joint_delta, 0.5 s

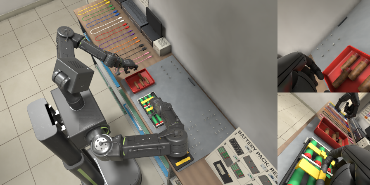R joints 94 30 -125 106 102 -16 -22, 433 2 44, 0 10 -100, 12 99 10, 5, tips 17 26 90, 19 49 91, 6 38 53, -9 36 47, -18 35 42. L joints 100 81 -124 136 29 -51 73, 430 271 102, 10 -1 -99, -99 10 -10, 13, tips 14 -21 90, 14 -57 92, 5 -36 62, -9 -34 55, -18 -32 50. Torso joints 709. Base. Camera 103 -617 1370, 19 49 -85, 88 -47 -7

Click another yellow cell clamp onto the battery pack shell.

R492482472488471541495495t503511495i499489493m500500500r500500500l500500500 L498499499499496501503499t500500500i500500500m500500500l500500500 T502 B500500500
